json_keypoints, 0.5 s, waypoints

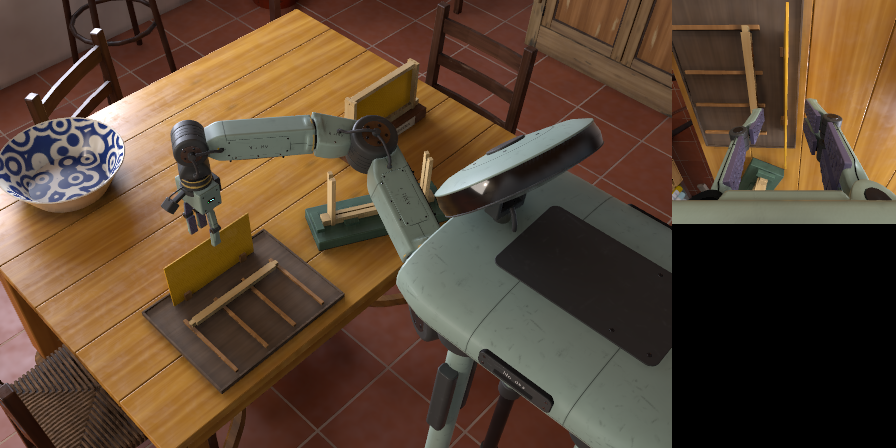R 749 154 168, -3 0 -100, 100 -2 -3, 51. Camera -221 766 1406, 47 -49 -74, -72 -70 1
{"arm": {"points": [753.0, 153.8, 287.5, 713.7, 154.8, 168.7, 784.8, 153.6, 166.5]}}

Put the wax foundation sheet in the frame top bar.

{"arm": {"points": [755.2, 154.1, 218.7, 727.5, 154.6, 99.8, 771.7, 153.8, 97.8]}}
